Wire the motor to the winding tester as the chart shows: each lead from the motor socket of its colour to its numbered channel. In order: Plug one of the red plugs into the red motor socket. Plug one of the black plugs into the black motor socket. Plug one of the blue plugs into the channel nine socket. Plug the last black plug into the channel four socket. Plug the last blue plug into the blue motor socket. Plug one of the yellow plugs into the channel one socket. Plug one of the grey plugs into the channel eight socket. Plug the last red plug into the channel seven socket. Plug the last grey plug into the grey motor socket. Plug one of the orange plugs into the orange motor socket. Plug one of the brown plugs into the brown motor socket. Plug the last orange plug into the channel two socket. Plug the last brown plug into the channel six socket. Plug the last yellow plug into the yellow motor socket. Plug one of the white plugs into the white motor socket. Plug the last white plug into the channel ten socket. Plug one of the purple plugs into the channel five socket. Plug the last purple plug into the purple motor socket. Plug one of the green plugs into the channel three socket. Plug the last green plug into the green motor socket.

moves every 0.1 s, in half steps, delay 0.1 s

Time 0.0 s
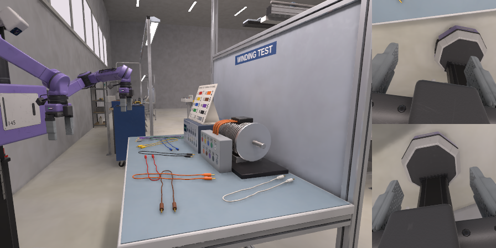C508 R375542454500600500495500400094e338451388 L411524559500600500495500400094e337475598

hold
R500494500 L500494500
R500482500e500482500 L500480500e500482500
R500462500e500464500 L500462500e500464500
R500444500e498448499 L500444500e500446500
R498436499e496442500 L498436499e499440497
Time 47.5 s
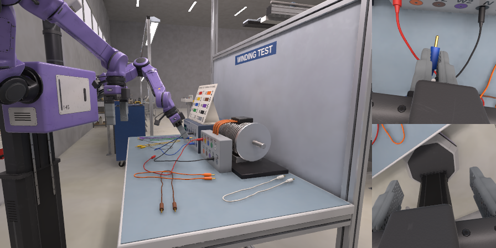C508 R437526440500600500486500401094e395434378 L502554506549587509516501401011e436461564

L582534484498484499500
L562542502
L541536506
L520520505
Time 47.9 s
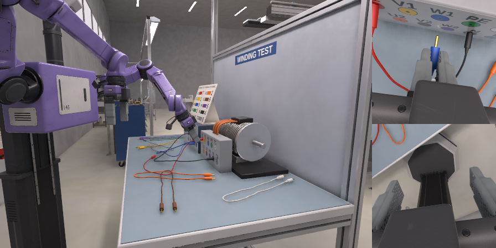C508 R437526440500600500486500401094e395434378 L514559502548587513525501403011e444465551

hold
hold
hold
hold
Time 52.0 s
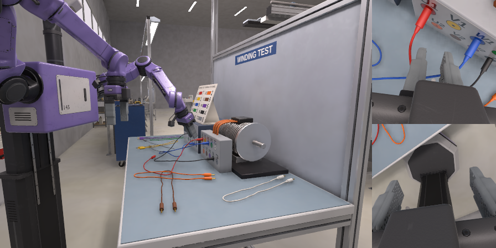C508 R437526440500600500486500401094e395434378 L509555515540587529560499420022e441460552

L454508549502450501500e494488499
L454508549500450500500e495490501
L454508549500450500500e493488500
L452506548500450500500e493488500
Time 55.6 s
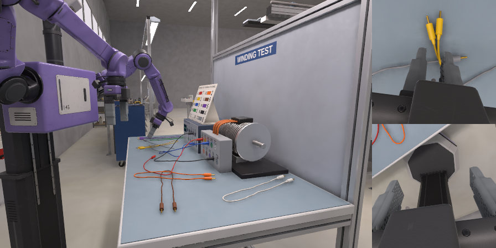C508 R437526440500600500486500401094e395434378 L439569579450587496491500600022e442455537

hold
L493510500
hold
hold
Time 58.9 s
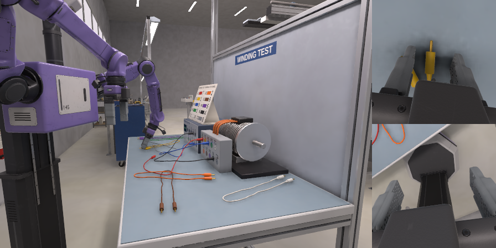C508 R437526440500600500486500401094e395434378 L429585579457590491479500598050e444462546

L505500499501492503472
L509500496500486504500
L509500496499482506500
L509500496499484506500
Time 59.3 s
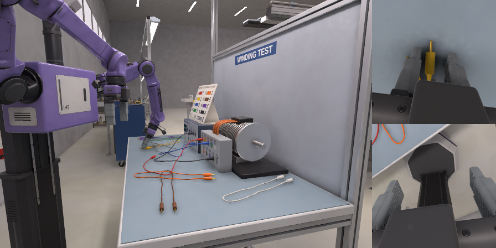C508 R437526440500600500486500401094e395434378 L430585579456589489476500597022e444463546

hold
hold
L500500500500498500500
hold
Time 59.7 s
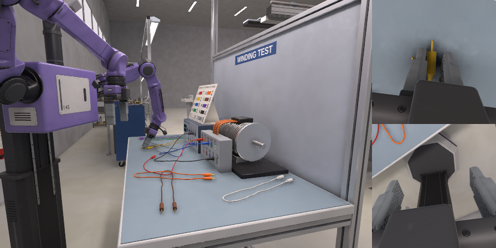C508 R437526440500600500486500401094e395434378 L431585578455588485469500595022e445464546

L500500500
hold
L500500500500500500478
hold
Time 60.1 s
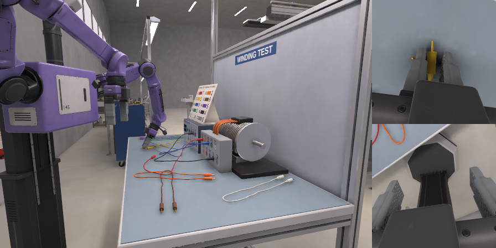C508 R437526440500600500486500401094e395434378 L431585578455588485469500595022e445464547

hold
hold
L506486501500504500500
L518460509500510500500
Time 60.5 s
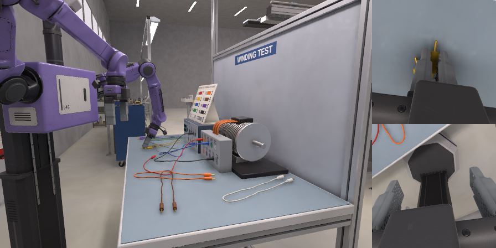C508 R437526440500600500486500401094e395434378 L431585578455588485469500595011e445464547

L528446512499520502500
L528452515500532504500
L526468515500542504500
L525482517500548504500
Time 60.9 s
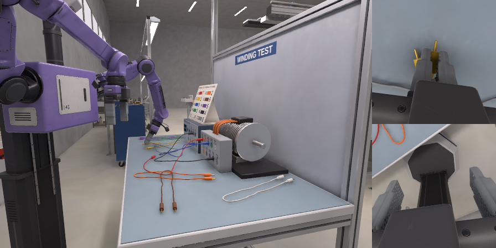C508 R437526440500600500486500401094e395434378 L435578580453588489478500598011e444460543

L525488517500548504500
L525490517501548505500
L523490516501550505500
L523490516501550505500
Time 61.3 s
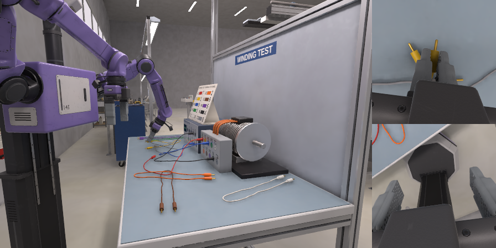C508 R437526440500600500486500401094e395434378 L439576583449586503505500600011e445460538

L525490517501550505500
L525490517502550504500
L525490517502550504500e498496476
L525490517502548504500e498496473
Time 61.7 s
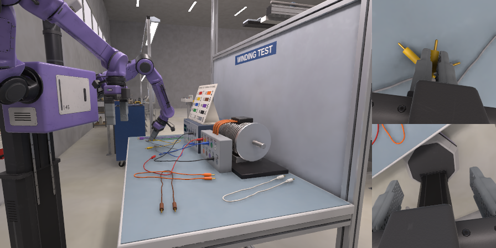C508 R437526440500600500486500401094e395434378 L443574586450585518534500594011e445461532

L527490516502548504500e497496475
L527490516502548504500
L527492516502550504500
L527490516502550501500
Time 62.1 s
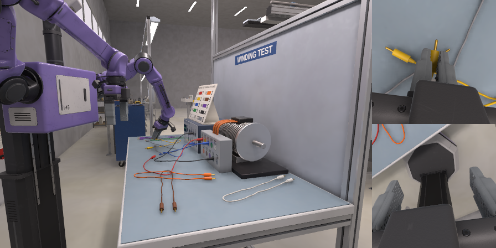C508 R437526440500600500486500401094e395435378 L447573589455583532559500581011e445460528

L528490515502550501500
L528490515502550501500
L528492515502550501500
L531492514502550501500
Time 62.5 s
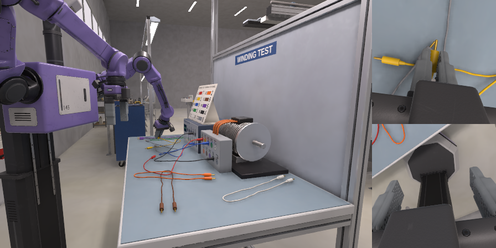C508 R437526440500600500486500401094e395435378 L452571592465582545579500561011e444459523

L529490513502548501500
L529490513501548498500
L529490513501550498500
L529490513500550500500
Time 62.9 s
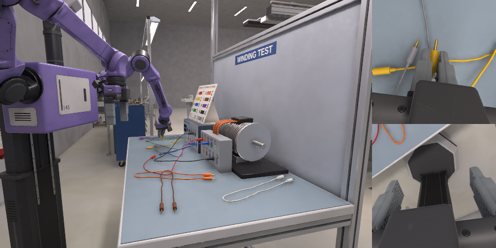C508 R437526440500600500486500401094e395435378 L457570594479582553593500536011e443458520

L531492511500550500500
L532492510500550500500
L532492510500550500500
L532490510500550500500
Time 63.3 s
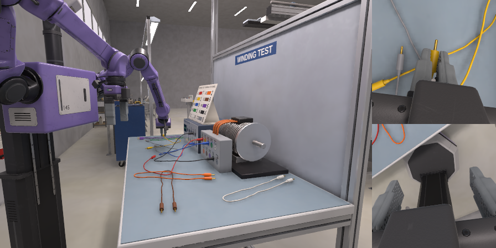C508 R437526440500600500486500401094e395435378 L462568596495582557600500508011e442456519

L531490511500548500500
L529490510500548500500
L530490509500548500500
L531492507500550500500
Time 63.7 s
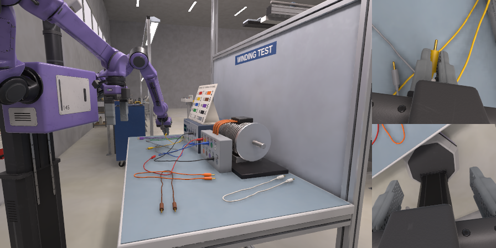C508 R437526440500600500486500401094e395435378 L467567598511582556598500480011e441455520

L531492507498550499500
L531490507499550497500e501494522
L528490508499550497500e500496523
L529492506500550500500e502496524
